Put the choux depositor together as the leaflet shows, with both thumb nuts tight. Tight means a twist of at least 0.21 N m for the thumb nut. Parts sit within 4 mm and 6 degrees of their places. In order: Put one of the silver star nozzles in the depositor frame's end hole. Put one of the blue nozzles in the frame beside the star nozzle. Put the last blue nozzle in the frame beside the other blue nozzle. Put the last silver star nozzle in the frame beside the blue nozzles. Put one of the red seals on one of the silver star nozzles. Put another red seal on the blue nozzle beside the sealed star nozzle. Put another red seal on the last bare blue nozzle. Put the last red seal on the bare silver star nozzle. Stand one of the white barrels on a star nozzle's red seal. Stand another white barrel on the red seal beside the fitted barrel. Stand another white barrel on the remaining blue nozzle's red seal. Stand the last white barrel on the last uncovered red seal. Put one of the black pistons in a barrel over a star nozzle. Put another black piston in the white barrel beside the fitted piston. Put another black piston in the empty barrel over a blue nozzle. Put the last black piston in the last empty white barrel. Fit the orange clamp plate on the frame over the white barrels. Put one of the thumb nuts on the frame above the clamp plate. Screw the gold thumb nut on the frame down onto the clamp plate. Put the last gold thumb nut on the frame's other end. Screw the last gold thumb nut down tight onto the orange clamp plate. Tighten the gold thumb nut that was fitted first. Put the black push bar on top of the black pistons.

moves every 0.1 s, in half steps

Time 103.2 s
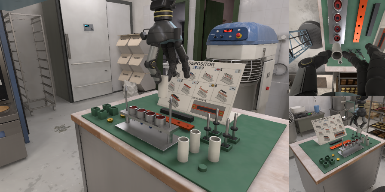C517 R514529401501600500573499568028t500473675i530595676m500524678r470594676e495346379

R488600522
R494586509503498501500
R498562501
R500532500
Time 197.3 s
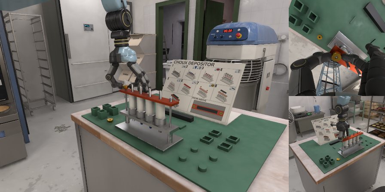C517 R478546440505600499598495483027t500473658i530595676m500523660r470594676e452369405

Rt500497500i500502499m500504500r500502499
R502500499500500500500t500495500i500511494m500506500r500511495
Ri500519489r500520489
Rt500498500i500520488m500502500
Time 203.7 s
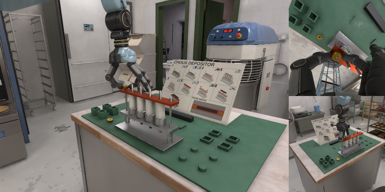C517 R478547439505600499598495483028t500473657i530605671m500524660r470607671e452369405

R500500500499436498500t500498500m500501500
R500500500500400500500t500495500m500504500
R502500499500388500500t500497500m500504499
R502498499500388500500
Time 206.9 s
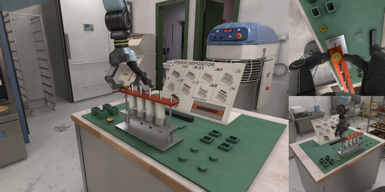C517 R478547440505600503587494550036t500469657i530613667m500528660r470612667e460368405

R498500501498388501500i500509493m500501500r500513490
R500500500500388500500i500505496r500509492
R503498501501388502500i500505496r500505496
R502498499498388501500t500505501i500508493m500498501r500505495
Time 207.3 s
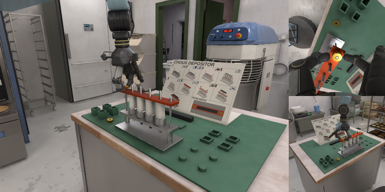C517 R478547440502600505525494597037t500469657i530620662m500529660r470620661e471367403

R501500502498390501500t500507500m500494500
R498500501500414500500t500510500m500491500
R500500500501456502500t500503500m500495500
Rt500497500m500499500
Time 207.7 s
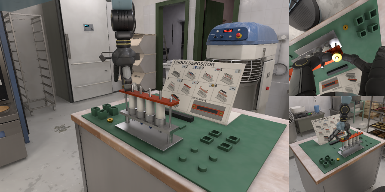C517 R478547440499600505475495597026t500475658i530623659m500524661r470619662e481367402

Rt500499498i500500499m500496497r500504496
Rt500503497i500496503m500491495r500501500
R500500500500508500500t500506497i500493506m500489494r500496503
R501498497500544500500t500505498i500493505m500490496r500494505
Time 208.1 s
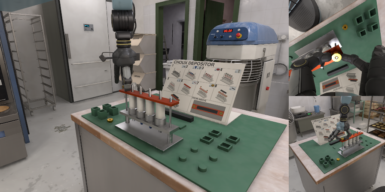C517 R478547440499600505480495598025t500474657i530615665m500522659r470617664e481368402

R501498497500584500500t500506498i500494504m500489496r500492506
R501498497500606500500t500506498i500495503r500492506
R501498497500610500500i500492505r500493504
R501498497500612500500t500506498i500492505r500496503
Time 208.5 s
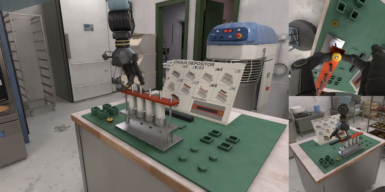C517 R478547440502600504550495586024t500475657i530607670m500522660r470607670e472367403

R501500497500612500500i500492505r500497502
R499500498500610500500i500494503r500496502
R499500498501610497500r500499500
R499500498501610497500i500497501m500489495r500499500e439508508
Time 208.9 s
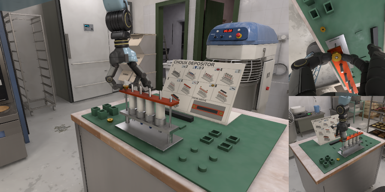C517 R478547439505600501597495525024t500475657i530600674m500522660r470605672e460368405

R499500498500602500500t500505498i500498501m500491496r500499501
R499500498500568500500t500501500i500501500m500497499r500499501
R500500500500530500500t500499500m500499500
R500498500499508498500m500501500
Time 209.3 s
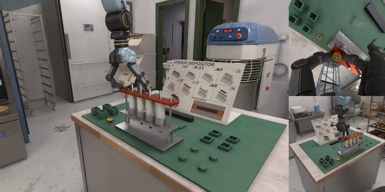C517 R478547439505600499599495484026t500474658i530601674m500523660r470604672e453369406

R500500500500496500500t500499500
R500500500500458500500t500499500m500501500
R502500499500416500500t500496500m500502500
R502500499500390500500t500494500i500508495m500505499r500507496
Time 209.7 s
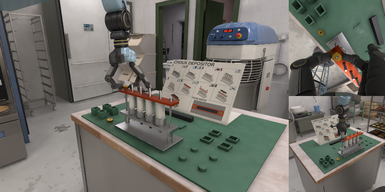C517 R478547439505600500599495511029t500472658i530601674m500524660r470604672e457369405

R500500500500386500500t500496500i500513491m500505499r500511492
R500500500500388500500t500499500i500514490m500503500r500511492
R500500500500388500500i500515489r500510492
R502498499499388503500i500511492r500511491
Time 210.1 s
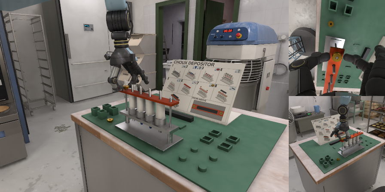C517 R478547440504600504552494585036t500469657i530618662m500529660r470617663e467367404

R502498499499390503500t500503500i500509493m500498500r500509493
R503500501498390501500t500505501m500495500
R500500500500396500500m500495500
R498500501500436500500t500504500m500495500
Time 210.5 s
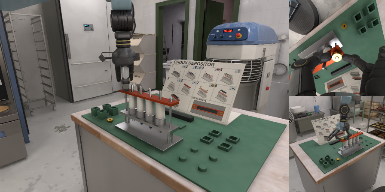C517 R478547440500600505479495598028t500473658i530624657m500525660r470625657e480367402

Rt500503500m500495500
Rt500499499m500497499
R500500500501514502500t500502498i500495504m500494497r500497503
R502500499501548502500t500504497i500493506m500490495r500493506
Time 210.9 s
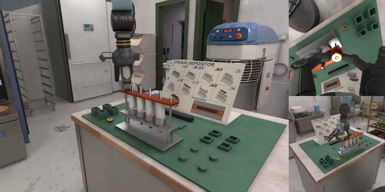C517 R478547440499600505479495598027t500473658i530623658m500523660r470624657e481367402

R502500499500584500500t500506497i500492506m500490495r500492507
R501498497500604500500t500507497i500492506m500488495r500492506
R499498498500610500500i500492506r500492506
R499498498500610500500i500492505r500492506
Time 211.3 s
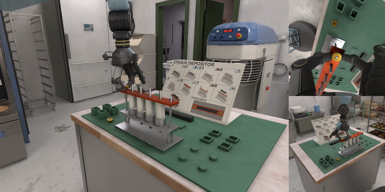C517 R478547440502600504552495585024t500474657i530612667m500522659r470613666e472367403

R499498498500608500500t500506498i500492505r500492505
R499498498499608498500i500492505r500493505
R499500498499608498500i500492505r500496502
R499500498501608497500i500492505r500496502
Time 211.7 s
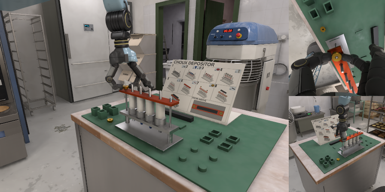C517 R478547439505600501597495524024t500474657i530602673m500522660r470606672e460368405

R500500500502600499500t500505498i500495503m500492497r500499500
R500498500502566499500t500502499i500501499m500497499r500505497
R500498500500530500500t500499500i500505497m500500499r500506497
R500500500500508500500m500501500r500506496
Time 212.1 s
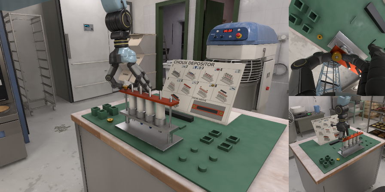C517 R478547439505600499599495484027t500473658i530602673m500523660r470605672e453370406

R500500500500496500500t500499500r500503498
R500500500499458498500t500499500m500501500
R502500499499416498500t500496500m500503500
R502500499500390500500t500494500m500504499
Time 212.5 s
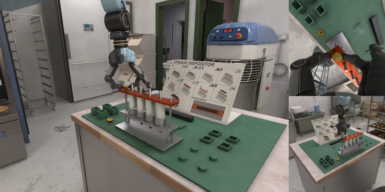C517 R478547439506600500599494511030t500472658i530604672m500525660r470607671e455369405

R503498501501386502500t500496500m500504499
R502500499500388500500t500499500i500509494m500502500r500507495
R500500500498388501500i500514490r500510493
R500500500498388501500i500515490r500509493
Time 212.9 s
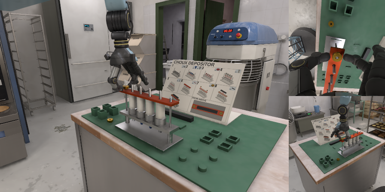C517 R478547440503600504552495585036t500469657i530614665m500528660r470614666e467367404

R503498501498390501500t500503501i500514490m500499501r500512490
R502500499501390502500t500505500m500495500
R500500500501398502500t500505500m500495500
R500500500500436500500t500504500m500495500
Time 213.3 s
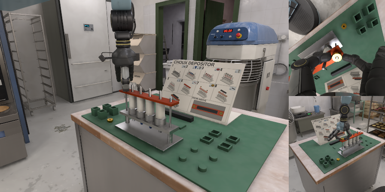C517 R478547440500600505487495599029t500473658i530623659m500525660r470624658e479367402

Rm500495500
R500500500498502501500t500498500m500499500
R500500500498514501500t500500499i500500499m500496498r500498502
R502500499501548502500t500503497i500497503m500492495r500494505
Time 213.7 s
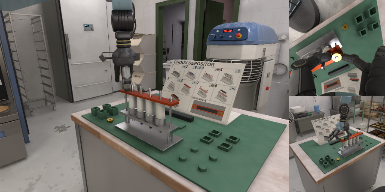C517 R478547440499600505483495598027t500473658i530621660m500523660r470624658e481368402

R501500497502584499500t500506497i500493506m500489495r500493506
R501500497500604500500i500492506r500492506
R501498497500608500500t500506498i500492506m500489496r500492506
R501498497500610500500t500506498i500493505r500492506
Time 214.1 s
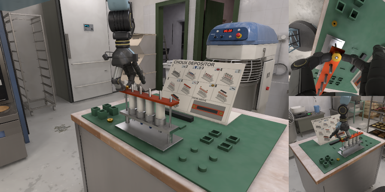C517 R478547440502600504552495585024t500474657i530612667m500522659r470614666e472367403

R499498498502610499500i500493505r500492505
R499500498501608497500m500489495r500492505
R499500498500608500500i500497502r500492505
R499500498500608500500i500500499r500492505
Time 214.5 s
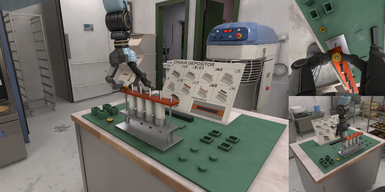C517 R478547440505600502594495534024t500475657i530607671m500522660r470605671e460368405

R499500498500600500500t500505498i500501499m500491496r500495503
R500498500499566498500t500502499i500501499m500497499r500501499e462508503
R500498500499530498500t500499500i500498502m500500501r500505497
R500500500502508499500i500498502m500501500
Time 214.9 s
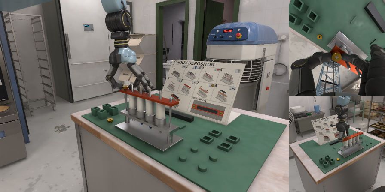C517 R478547439505600498598495483026t500474657i530607671m500523661r470604672e452370406

R500500500502494499500t500499500i500500501
R500500500500456500500t500499500m500501499
R502500499500416500500t500496500m500502499
R502500499500392500500t500495500i500506496m500505499r500507496
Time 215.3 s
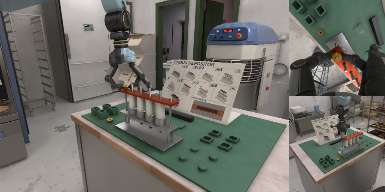C517 R478547439505600500599495512029t500472657i530606672m500525660r470606671e456369405

R503500501500388500500i500511492m500505500r500512491
R500500500498388501500t500498500i500509494m500503500r500512491
R500500500498388501500t500500501i500512490r500505496
R502498499500388500500r500505496
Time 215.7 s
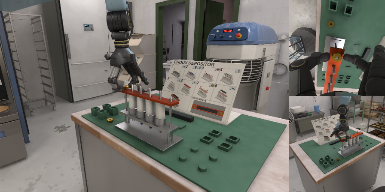C517 R478547440503600504552495585037t500469657i530618663m500529660r470615665e467368404

R502498499500388500500t500503501i500509492m500499501r500510491
R500500500498390501500t500506500m500495500
R501500502498398501500t500505500m500492500
R503500501501434502500t500504500m500495500
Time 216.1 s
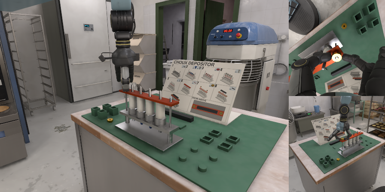C517 R478547440500600505480495598028t500473658i530625657m500524660r470619662e479368402

R502498499501474502500t500498500m500495500
Rt500500499i500499501m500497498r500505496
Rt500503498i500493506m500492496r500501499
Rt500506497m500489494r500496503
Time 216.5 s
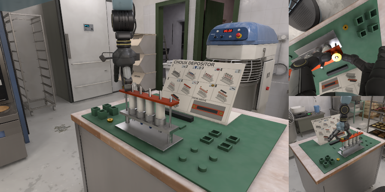C517 R478547440499600505476495597026t500474657i530621660m500523660r470619662e482368402

R499500498500524500500i500492506r500493506
R499500498500564500500t500506498i500492506m500488495r500494505
R499500498500598500500t500506498i500492506r500496503
R499498498500612500500i500492505r500496503
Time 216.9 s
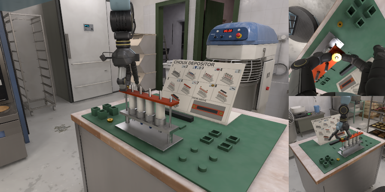C517 R478547440501600505513495599025t500474657i530613666m500522659r470611668e476368403

R501498497500612500500i500492505r500497502
R499500498502612499500i500492505
R499500498502612499500i500492505
R499498498499612498500i500492505
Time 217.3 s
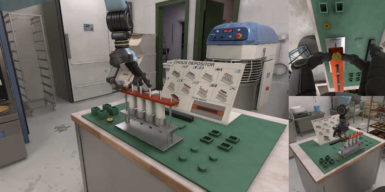C517 R478547439504600503585495553024t500474657i530602673m500522660r470608670e465368404

R499500498499612498500
R500500500499612498500i500496502r500499501
R500500500502588499500t500503499i500499500m500494498r500499500
R500500500502548499500t500500501i500503499m500499500r500499500
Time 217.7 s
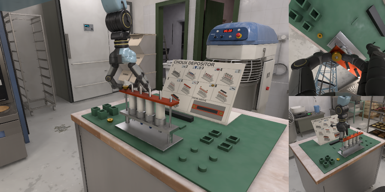C517 R478547439505600499599495487025t500474657i530598675m500522660r470605672e453370406

R500498500502516499500t500499500m500501500r500501499
R501500502499504498500i500502499
R501500502499478498500t500499499
R500500500500436500500t500499499m500501499
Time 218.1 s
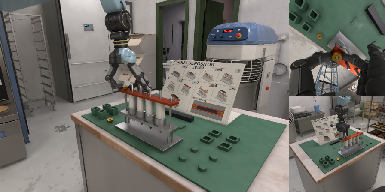C517 R478547440506600499600494494028t500473657i530600674m500524660r470603673e452370406

R502500499500402500500t500495500m500504499
R502500499500388500500t500496500
R500500500498386501500i500502499
R500500500498388501500t500499500i500511493r500513491
